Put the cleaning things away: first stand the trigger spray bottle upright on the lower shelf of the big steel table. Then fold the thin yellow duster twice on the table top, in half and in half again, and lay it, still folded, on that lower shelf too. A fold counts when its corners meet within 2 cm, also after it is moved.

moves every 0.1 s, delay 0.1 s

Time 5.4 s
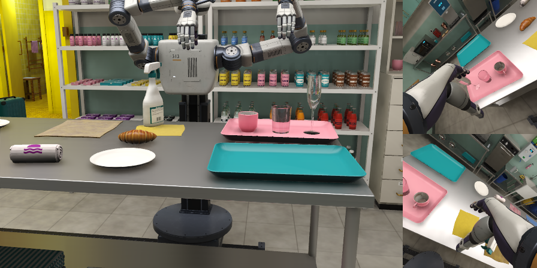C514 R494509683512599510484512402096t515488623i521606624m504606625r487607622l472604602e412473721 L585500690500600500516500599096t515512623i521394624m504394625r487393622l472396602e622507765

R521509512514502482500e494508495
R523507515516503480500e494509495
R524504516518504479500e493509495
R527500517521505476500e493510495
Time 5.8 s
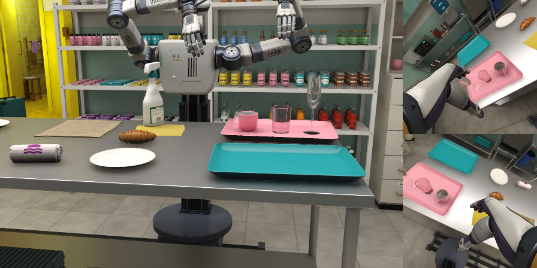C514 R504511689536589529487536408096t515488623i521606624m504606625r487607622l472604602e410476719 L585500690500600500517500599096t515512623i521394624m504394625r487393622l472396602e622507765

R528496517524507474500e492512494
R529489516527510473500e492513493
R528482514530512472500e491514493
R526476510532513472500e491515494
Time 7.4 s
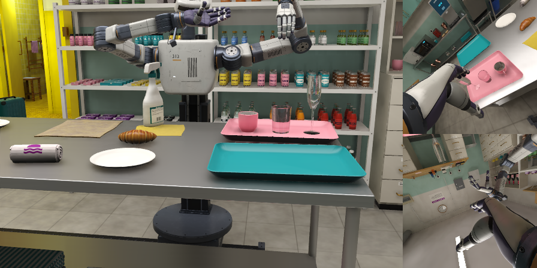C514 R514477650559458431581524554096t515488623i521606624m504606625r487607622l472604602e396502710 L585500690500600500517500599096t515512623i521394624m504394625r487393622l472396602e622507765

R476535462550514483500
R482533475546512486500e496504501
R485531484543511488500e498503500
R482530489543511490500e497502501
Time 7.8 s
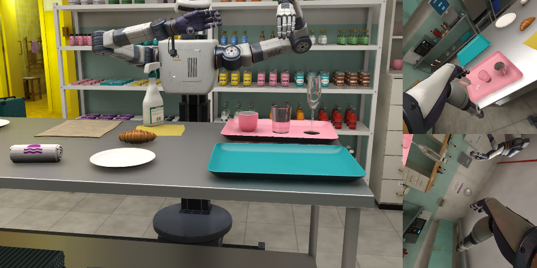C514 R504493634538508408590472535096t515488623i521606624m504606625r487607622l472604602e394507710 L585500690500600500516500599096t515512623i521394624m504394625r487393622l472396602e622507765

R472529489543513490500e493503503
R460529491544515490500e488506505
R452529497544515491500e485506507
R450527505543514492500e483508508
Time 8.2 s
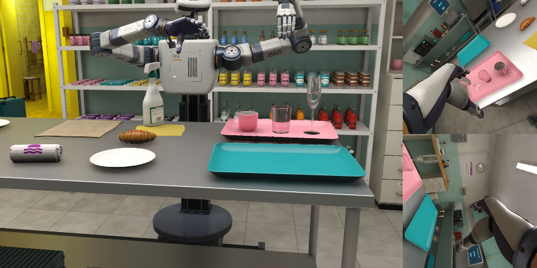C514 R491507631526559423588452492096t515488623i521606624m504606625r487607622l472604602e391509710 L585500690500600500516500599096t515512623i521394624m504394625r487393622l472396602e622507765

R454523513540511493500e484508508
R458519520538508494500e485508508
R462516526537506494500e485507509
R467510531534503494500e486507509
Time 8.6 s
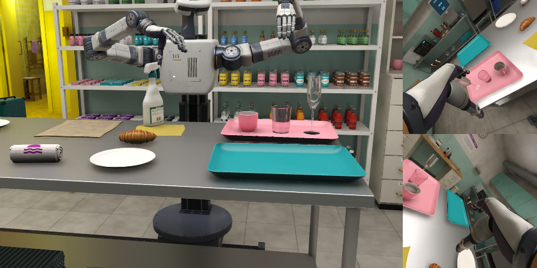C514 R472518637523590464580461454096t515488623i521606624m504606625r487607622l472604602e384512714 L585500690500600500517500599096t515512623i521394624m504394625r487393622l472396602e623507765

R470506534531501495500e487506509
R472503535529499496500e489505508
R475499534526497496500e491505506
R477496533523496496500e490506508
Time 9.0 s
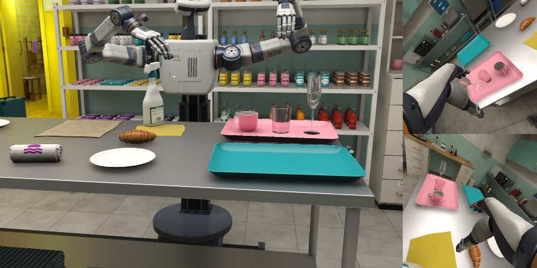C514 R459520653528596505578480440096t515488623i521606624m504606625r487607622l472604602e378515717 L585500690500600500517500599096t515512623i521394624m504394625r487393622l472396602e622507765

R478495531520496496500e491505507
R480494528517495497500e492504507
R482493525515495498500e495503504
R485493522513495498500
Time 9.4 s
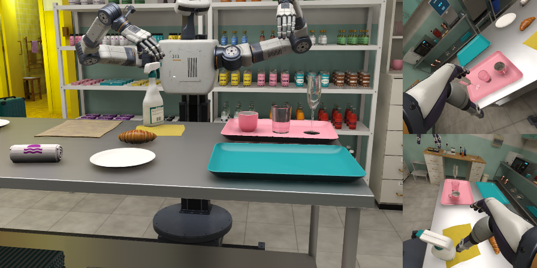C514 R450518666531589533581493442096t515488623i521606624m504606625r487607622l472604602e374517720 L585500690500600500517500599096t515512623i521394624m504394625r487393622l472396602e622507765

R487494518510496498500
R489495514508496499500
R491496511506497499500
R495497507
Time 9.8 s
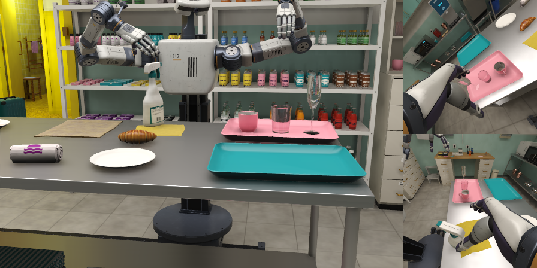C514 R445515674530583547584499446096t515488623i521606624m504606625r487607622l472604602e372518722 L585500690500600500517500599096t515512623i521394624m504394625r487393622l472396602e623507765

R498499503501499500500
R500500501
hold
R500500500
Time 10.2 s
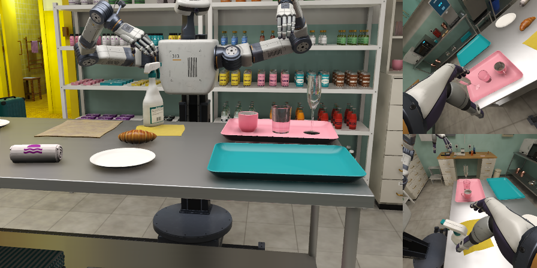C514 R444515675530582548585500447096t515488623i521606624m504606625r487607622l472604602e371518722 L585500690500600500517500599096t515512623i521394624m504394625r487393622l472396602e623507765

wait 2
Re504511495
Re508518490
Re510522489
Re512522488
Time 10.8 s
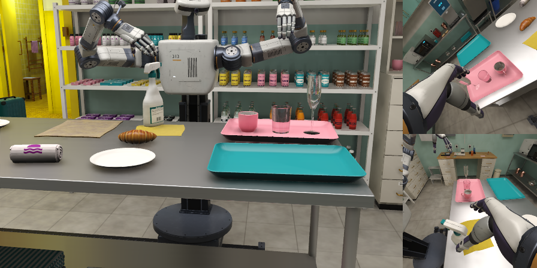C514 R444515675530582548585500447096t515488623i521606624m504606625r487607622l472604602e373522720 L585500690500600500516500599096t515512623i521394624m504394625r487393622l472396602e622507765

Re515523488
Re516522488
Re517519488
Re515515490
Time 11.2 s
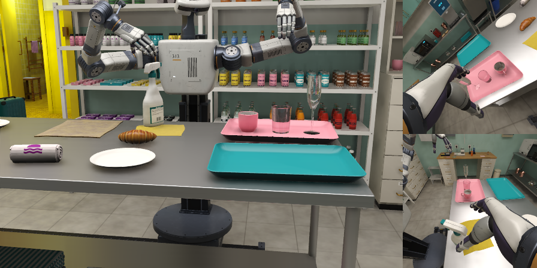C514 R444514675530582548585500447096t515488623i521606624m504606625r487607622l472604602e379531716 L585500690500600500516500599096t515512623i521394624m504394625r487393622l472396602e622507765

hold
hold
hold
R502505504t500505501i500495501m500495500r500495500l500497502e495502504
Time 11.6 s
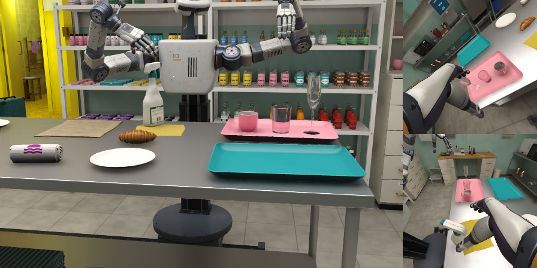C514 R444515675530582548585500447096t515488623i521606624m504606625r487607622l472604602e382535713 L585500690500600500517500599096t515512623i521394624m504394625r487393622l472396602e623507765

R504511506e489504509
R505515508501501500500t500505501i500493501m500495500r500495500l500497502e488507510
R505515509t500506500i500494500m500495500r500495500l500496502
R505515509t500506500i500495500m500495500r500495500
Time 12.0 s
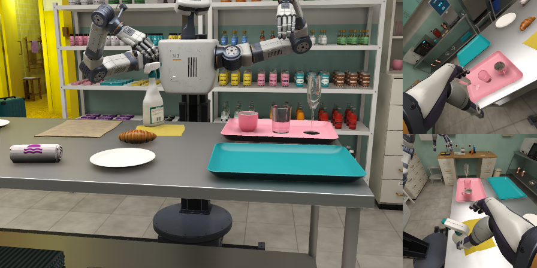C514 R445518677530582549585500447092t515493624i521600625m504601625r488602622l472601604e379536716 L585500690500600500517500599096t515512623i521394624m504394625r487393622l472396602e623507765

R506515509t500505500i500496500m500495500r500495500l500497501
R506515509t500505500i500495500m500495500r500495500
R505514509500501499500t500506500m500495500r500495500
R504512507t500506500i500496500m500495500r500495500l501491504
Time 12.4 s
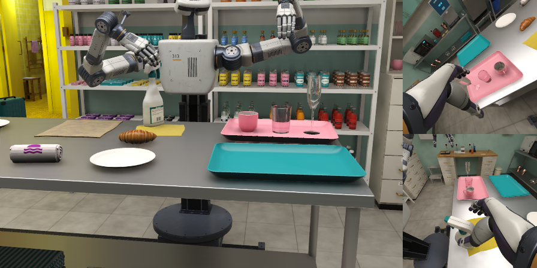C514 R447525681530582549584500446079t515500624i521593626m504595625r488595622l472597606e377541718 L585500690500600500517500599096t515512623i521394624m504394625r487393622l472396602e623507765

R503510506t500505500i500495500m500495500r500495500l501485504
R503508505t500505500m500495500r500495500l500487503
R502506503t500505500i500496500m500495500r500495500l500495500
Rt500505500i500495500m500495500r500495500l500497499
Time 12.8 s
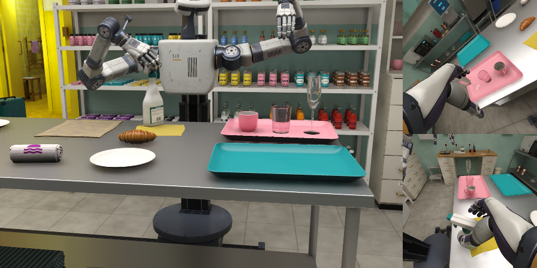C514 R448529684532582548584500446066t515507624i521587625m504589625r488589622l473583610e375545721 L585500690500600500516500599096t515512623i521394624m504394625r487393622l472396602e622507765

R500501500t500504500m500495500r500495500l500496500
Rt500505500i500495500m500495500r500495500l500495500
Rt500504500i500495500m500495500r500495500l500495500
Rt500504500i500495500m500495500r500495500l500495500
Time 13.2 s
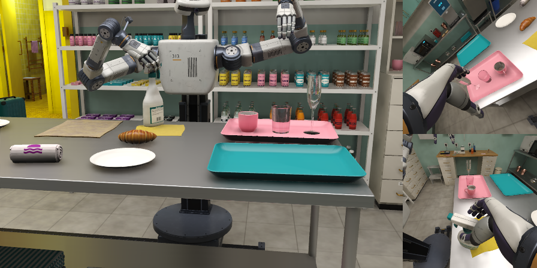C514 R449530684532582548584500446055t515512624i521582625m504583625r488582622l472579609e375546721 L585500690500600500517500599096t515512623i521394624m504394625r487393622l472396602e623507765

Rt500504500i500495500m500495500r500495500l500495500
Rt500504500i500495500m500495500r500495500l500495500
Rt500504500i500495500m500495500r500495500l500495500
Rt500504500i500495500m500495500r500495500l500495500
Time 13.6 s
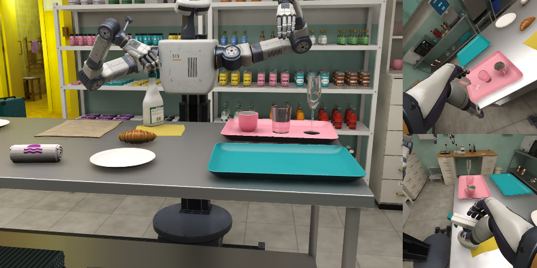C514 R449530684532582548584500446043t515517624i521575626m504576625r488576622l472573609e375546721 L585500690500600500517500599096t515512623i521394624m504394625r487393622l472396602e623507765

Rt500504500i500495500m500495500r500495500l500495500
Rt500504500i500495500m500495500r500495500l500495500
Rt500504500i500494500m500495500r500495500l500495500
Rt500504500i500494500m500495500r500495500l500495500
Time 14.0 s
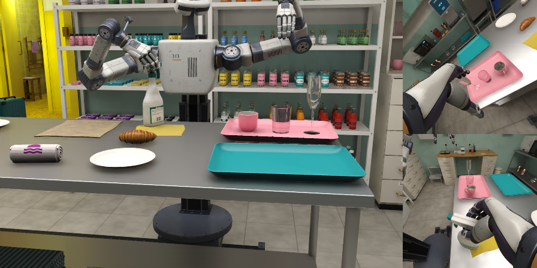C514 R449530684532582548584500446032t515522624i521569626m504570625r488570622l472567609e375546721 L585500690500600500517500599096t515512623i521394624m504394625r487393622l472396602e623507765

Rt500504500i500494500m500495500r500495500l500495500
Rt500505500i500499500m500495500r500495500l500495500
Rt500505500m500495500r500495500l500495500
Rt499500500m500495500r500495500l500495500
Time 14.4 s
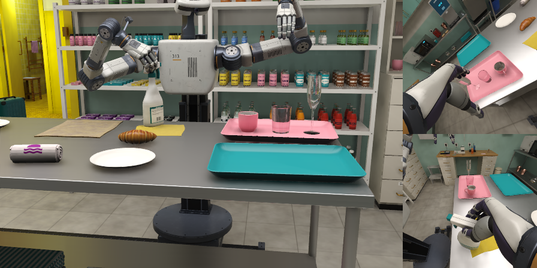C514 R449530684532582548584500446022t515526624i521563626m504564625r488564622l472560609e375546721 L585500690500600500517500599096t515512623i521394624m504394625r487393622l472396602e623507765

Rt500513497i500491498m500497499r500498499l500501500
Rt502527491i500484495m500494497r500496499
Rt504538484i499480493m500492496r500495498
Rt504536484m500491495
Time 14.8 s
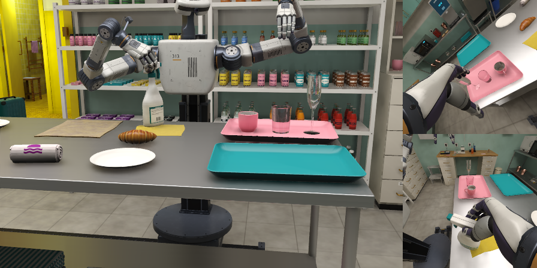C514 R449530684532582548584500446019t516528625i521562625m504562626r488562622l472558609e375546721 L585500690500600500516500599096t515512623i521394624m504394625r487393622l472396602e623507765

Rt504536484i499479492m500489495l500498500
hold
hold
hold
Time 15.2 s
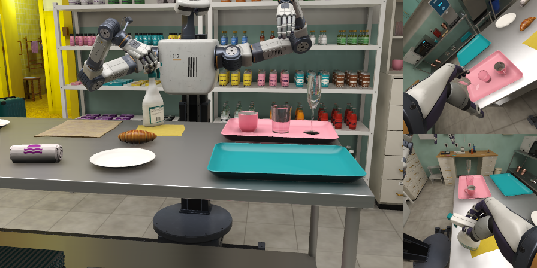C514 R449530684532582548584499446018t516529624i522562626m503562625r487561622l472558609e375546721 L585500690500600500517500599096t515512623i521394624m504394625r487393622l472396602e623507765

R500489501500500501500
R500478503
R498469514500499501500
R494469527500497501500
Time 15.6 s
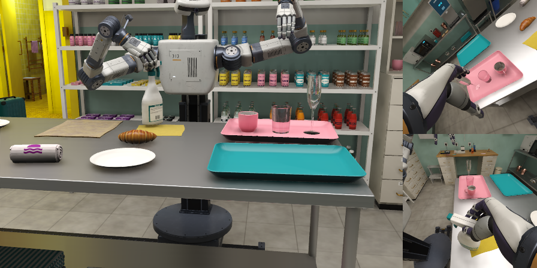C514 R449527684531582548584500446018t516529624i523562626m503562625r487561622l472557609e376544720 L585500690500600500517500599096t515512623i521394624m504394625r487393622l472396602e622507765

R490481541500495500500
R488495550500493500500
R487504554500493500500
R487506555500493500500
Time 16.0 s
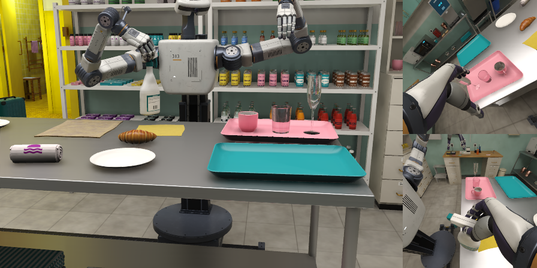C514 R445519699528582550587501451018t516529624i523561626m503562625r487561622l472557609e371542724 L585500690500600500517500599096t515512623i521394624m504394625r487393622l472396602e623507765

R488508554501493500500
R488511553501494500500
R487518550501496500500
R486526546
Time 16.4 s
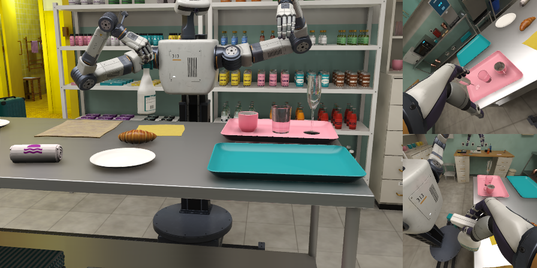C514 R438523721523582552591501459018t516529624i523562626m503562625r487561622l472557609e362547736 L585500690500600500517500599096t515512623i521394624m504394625r487393622l472396602e623507765

R485535539500500500500
R486541531500503500500e479515570
R488542521501505500500e482506572
R491539513501505500500t502536484i497478491r501494498e486496565
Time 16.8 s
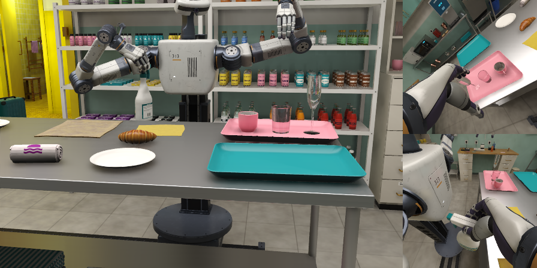C514 R432537737523582552591500459018t516529624i523562626m503562625r487561622l472557609e352554759 L585500690500600500517500599096t515512623i521394624m504394625r487393622l472396602e623507765

R492536508500505500500e492493556
R492536505500506500500e500504546
R492536505500506501500e509525535
R492538505500507501500e519543529
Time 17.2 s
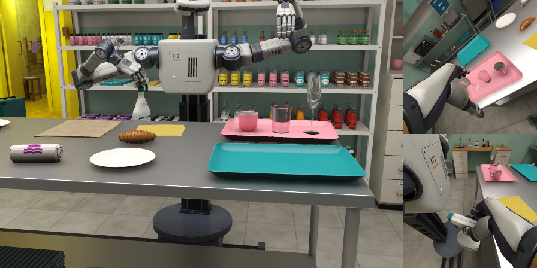C514 R428554742528582550587500451018t515529624i520562626m503562625r487561622l472557609e348554783 L585500690500600500517500599096t515512623i521394624m504394625r487393622l472396602e622507765

R491543505500508500500e526547535
R490550506500509500500e528538546
R490553508500509501500e528526550
R490553508500509501500e530521548
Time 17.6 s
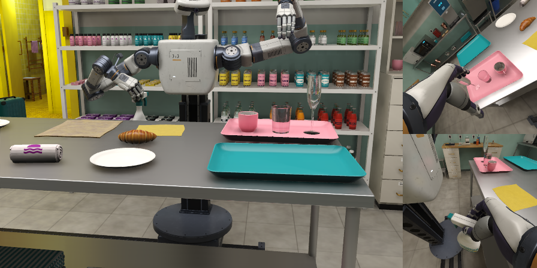C514 R425572743534582547581500442018t515529624i519562626m503562625r487561622l472557609e358571799 L585500690500600500517500599096t515512623i521394624m504394625r487393622l472396602e623507765

R489553507500509501500e532518544
R489553507500509501500
R490553507500509501500
R490552507500510501500
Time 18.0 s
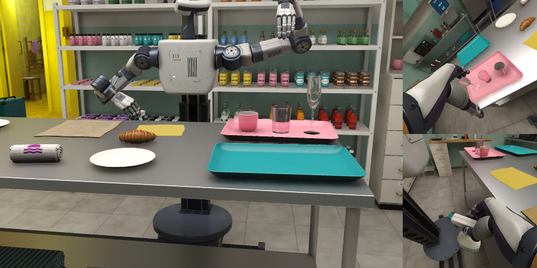C514 R420596746539582542573501431018t515529624i519562626m503562625r487561622l472557609e370579818 L585500690500600500516500599096t515512623i521394624m504394625r487393622l472396602e623507765

R489552507499510501500
R489552507499509501500
R490552507500509500500
R490551507500509500500
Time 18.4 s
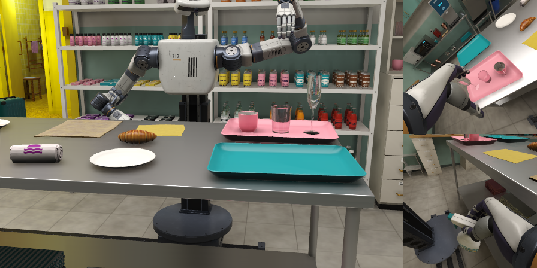C514 R416619749545582536562500422018t515529624i519562626m503562625r487561622l472557609e383583830 L585500690500600500517500599096t515512623i521394624m504394625r487393622l472396602e623507765

R490551507500509501500
R490548506500509501500
R491542505500508501500
R493534504500506501500
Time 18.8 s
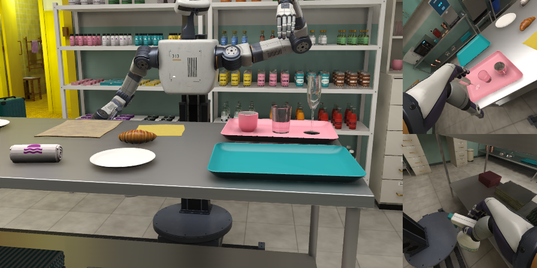C514 R412641751549582530552501414018t515529624i519562626m503562625r487561622l472557609e391586833 L585500690500600500517500599096t515512623i521394624m504394625r487393622l472396602e623507765

R494525503500504501500
R496517502500503500500
R498507501
hold
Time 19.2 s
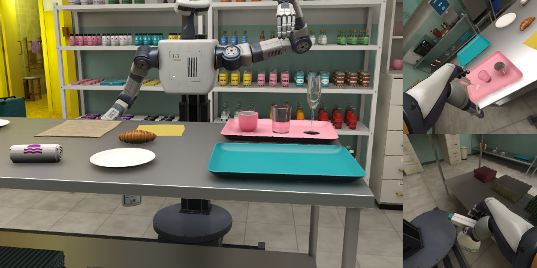C514 R410653753551582527546501411018t515529624i519562626m503562625r487561622l472557609e395588833 L585500690500600500517500599096t515512623i521394624m504394625r487393622l472396602e622507765

hold
hold
hold
hold
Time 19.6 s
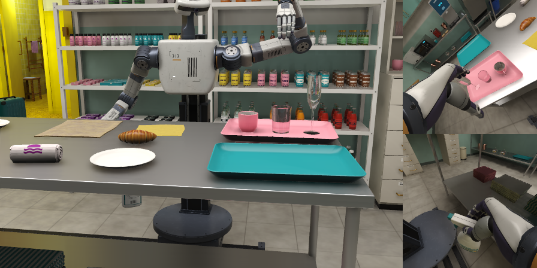C514 R410653753551582526545501411018t515529624i519562626m503562625r487561622l472557609e395589833 L585500690500600500516500599096t515512623i521394624m504394625r487393622l472396602e623507765

R499497500
hold
hold
hold
